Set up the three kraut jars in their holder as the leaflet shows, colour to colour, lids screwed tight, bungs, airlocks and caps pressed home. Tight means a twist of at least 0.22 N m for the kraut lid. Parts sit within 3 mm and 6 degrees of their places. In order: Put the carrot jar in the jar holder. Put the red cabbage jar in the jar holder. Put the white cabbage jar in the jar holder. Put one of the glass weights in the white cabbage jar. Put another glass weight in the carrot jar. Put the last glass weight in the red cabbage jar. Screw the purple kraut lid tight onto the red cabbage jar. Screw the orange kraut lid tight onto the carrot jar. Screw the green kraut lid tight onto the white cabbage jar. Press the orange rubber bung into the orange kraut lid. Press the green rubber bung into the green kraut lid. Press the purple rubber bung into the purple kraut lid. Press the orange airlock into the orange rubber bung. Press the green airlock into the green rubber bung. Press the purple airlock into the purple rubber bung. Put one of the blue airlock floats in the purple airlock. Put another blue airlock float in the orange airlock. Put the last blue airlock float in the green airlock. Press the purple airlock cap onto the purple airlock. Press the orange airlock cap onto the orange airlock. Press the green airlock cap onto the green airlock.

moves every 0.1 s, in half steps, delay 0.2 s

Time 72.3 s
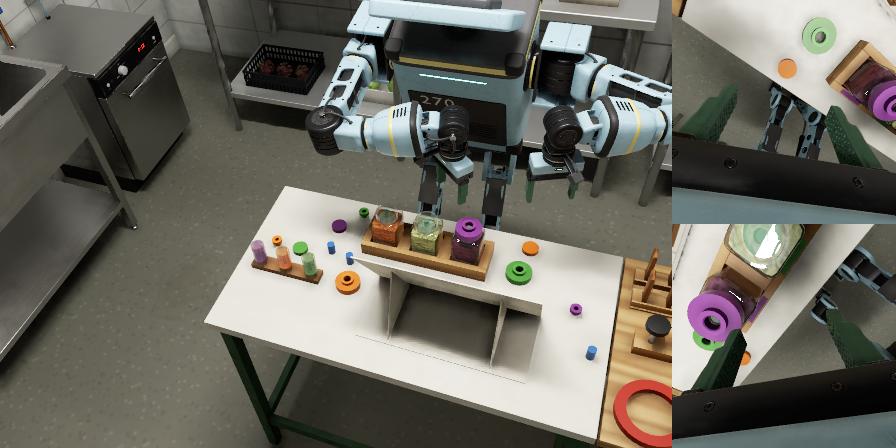C549 R538807540500600500453500588080e464764556 L593796519500600500400500498087e669753529

hold
hold
hold
hold
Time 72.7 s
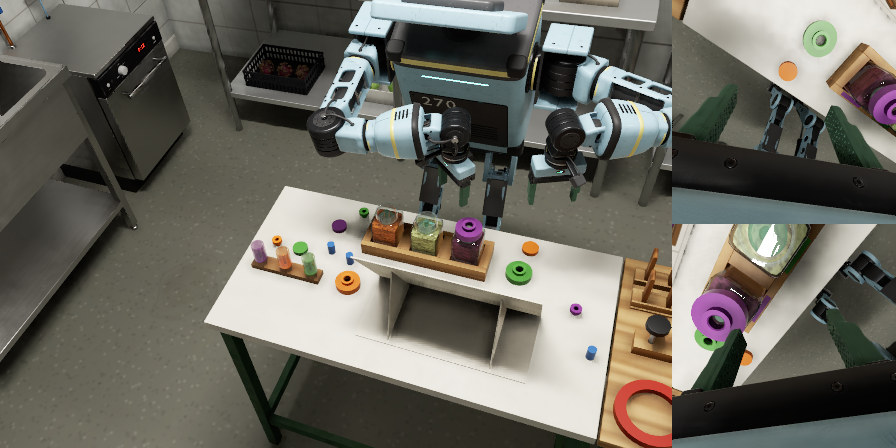C549 R538808538499600500453500588080e464764556 L594797517500600500400500498087e669753528

hold
hold
R485490493500490500500
R464482484499476498500
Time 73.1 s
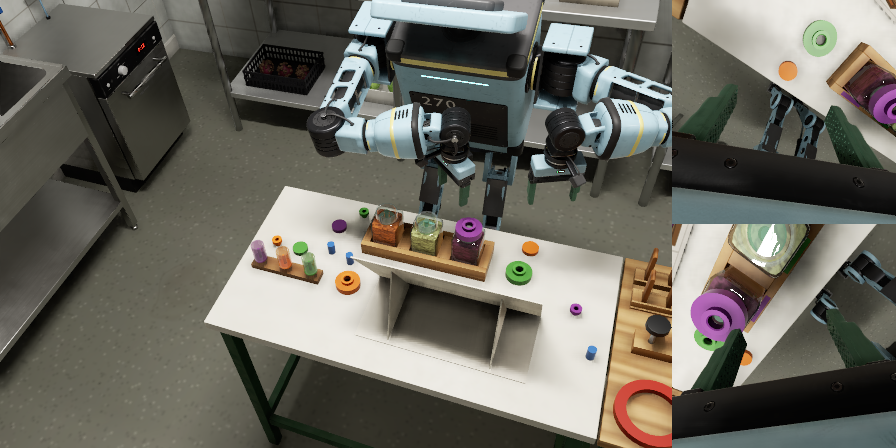C549 R538808538499600500453499588080e464764556 L594797517500600500400500498087e669753528

R435492469499458498500
R410510460500442500507
R399522455500430500500
R399530455500424500500
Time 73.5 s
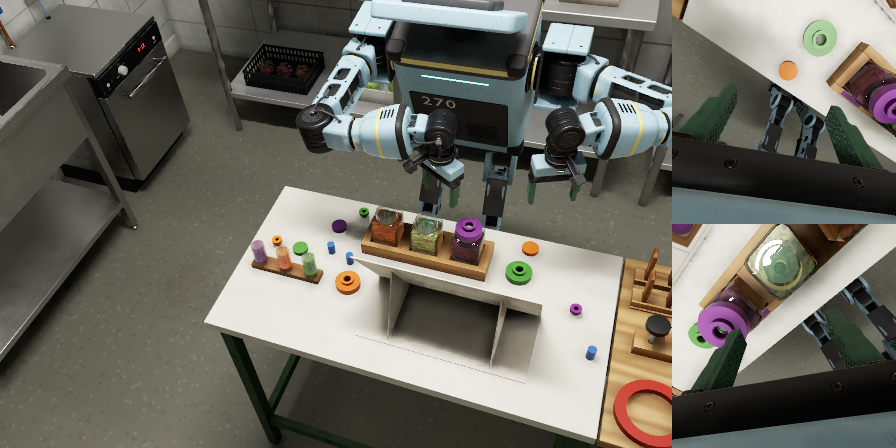C549 R528806534500600500433500574083e458763559 L594797517500600500400500498087e669753528

R403534454501422502500
R406534455501422502500e458504531
R408534456500422500500e461502532
R411534457498422501500e468506527
